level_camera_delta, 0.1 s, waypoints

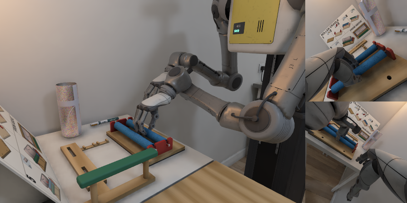R 35 270 895, -8 100 -6, -81 -10 -57, 104, tips 9 -10 133, 25 112 135, 7 113 135, -11 113 131. L -27 305 662, -15 98 -14, 79 20 57, 23, tips 15 -31 134, 25 -70 136, 7 -70 135, -11 -69 131. Base. Camera 351, 0 28 96, 100 -1 0

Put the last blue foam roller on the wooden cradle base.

R500500499 L500501500500500500501t500500500i500499500m500499500r500499500 B501500500
